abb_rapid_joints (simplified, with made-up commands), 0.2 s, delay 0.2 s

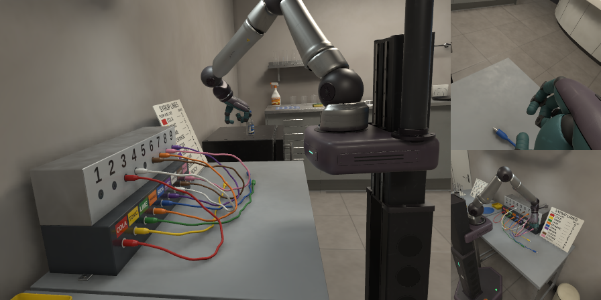R joints 52 37 19 93 126 -72 -21, 356 -408 228, 12 -30 -95, -95 -32 -2, 15, tips 17 26 107, 17 68 108, 6 44 74, -10 40 66, -21 39 60. Torso joints 805. Base. Camera 313 925 416, 7 -97 -21, -100 -6 -7
MoveAbsJ [52.1,37.3,18.7,93.3,126.4,-72.2,-20.9], v10, fine, tool0;
g_MoveTo 14.7;
Set_thumb [17.0,26.1,106.7];
Set_index [17.1,67.9,107.7];
Set_middle [5.7,43.5,74.1];
Set_ring [-9.6,40.1,65.7];
Set_little [-21.5,38.9,59.9];
Set_torso [805.5];
Set_base [0.0,0.0,0.0];

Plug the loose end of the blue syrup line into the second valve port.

MoveAbsJ [53.8,49.1,15.0,86.5,127.8,-71.8,-15.6], v300, fine, tool0;
g_MoveTo 14.8;
Set_thumb [16.8,25.3,105.9];
Set_index [17.1,67.6,107.9];
Set_middle [6.1,43.6,74.9];
Set_ring [-9.7,40.4,65.2];
Set_little [-21.3,38.9,60.0];
Set_base [0.0,-0.1,0.0];
